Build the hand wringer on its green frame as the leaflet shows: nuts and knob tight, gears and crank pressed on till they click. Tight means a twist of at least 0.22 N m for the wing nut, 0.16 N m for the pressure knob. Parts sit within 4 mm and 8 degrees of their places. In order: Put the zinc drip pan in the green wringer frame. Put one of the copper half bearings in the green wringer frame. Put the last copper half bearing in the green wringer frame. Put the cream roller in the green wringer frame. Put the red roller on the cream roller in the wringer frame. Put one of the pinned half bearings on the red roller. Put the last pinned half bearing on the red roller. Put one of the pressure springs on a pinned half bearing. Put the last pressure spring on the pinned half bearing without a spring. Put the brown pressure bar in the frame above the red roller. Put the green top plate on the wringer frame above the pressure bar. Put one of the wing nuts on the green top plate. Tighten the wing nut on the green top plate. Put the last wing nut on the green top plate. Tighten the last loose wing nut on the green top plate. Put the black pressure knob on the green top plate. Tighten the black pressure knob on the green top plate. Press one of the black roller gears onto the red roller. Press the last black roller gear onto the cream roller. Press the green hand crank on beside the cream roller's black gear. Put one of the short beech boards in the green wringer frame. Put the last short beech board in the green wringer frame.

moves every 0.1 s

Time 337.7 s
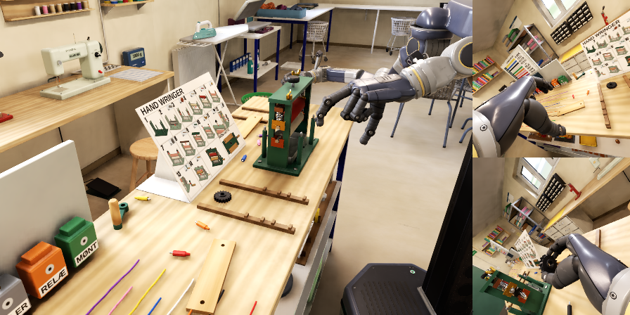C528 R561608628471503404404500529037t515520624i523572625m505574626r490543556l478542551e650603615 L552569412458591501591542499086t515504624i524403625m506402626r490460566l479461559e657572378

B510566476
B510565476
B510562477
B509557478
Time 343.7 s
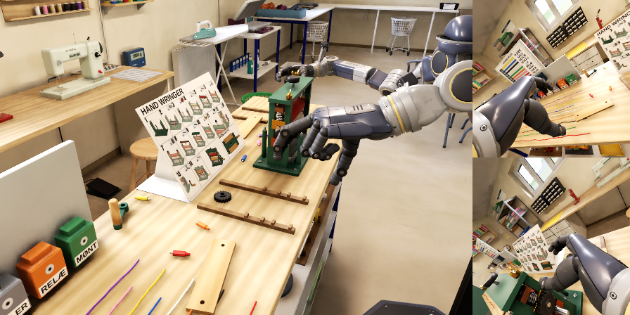C528 R548591592461517410408498540062t515508624i523585625m506585625r490541563l478540557e644593569 L530569378459591507590542486086t515504624i524403625m506402626r490460566l479461559e627572327

R461464502510499497500r500500502e466461513
R460465498511499497500r500500502e465461507
R459470488512499496500r500500502l500500501
R460476478514498496500
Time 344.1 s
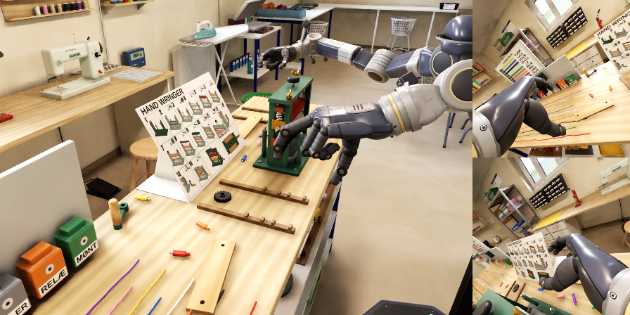C528 R530578590465535413407496536061t515508624i524584625m506585625r490541565l478540559e629576572 L530569378459591507590542486086t515504624i524403625m506402626r490460566l479461559e627572327

R464483468515498496500r500499501
R467489460515498496500
R470494456515498496500l501499500e491492498
R471496455515498496500e489489497
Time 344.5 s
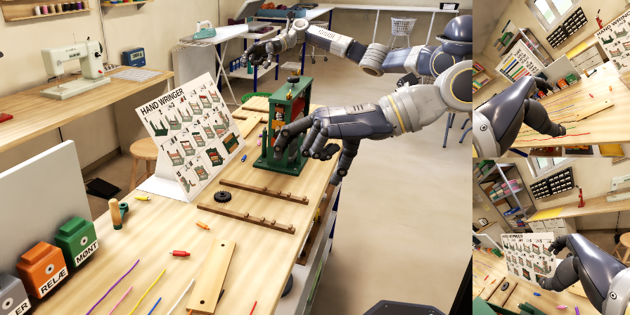C528 R515575572471556423405494532061t515508624i524584625m506585625r490540566l479539559e623571571 L530569378459591507590542486086t515504624i524403625m506402626r490460566l479461559e627572327

R472498455514498496500e484487495
R471498454514498496500
R472498454515498496500
R472497454515498496500
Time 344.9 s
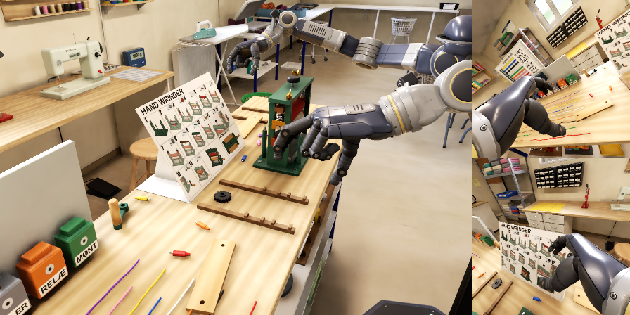C528 R502575553478574437404494527061t515508624i524584625m506585625r490540566l479539559e614564568 L530569378459591507590542486086t515504624i524403625m506402626r490460566l479461559e627572327

R472498454515498496500
R473500454514498496500e470478479
R477506453514499496500e473480477
R482512453514499496500e475486476
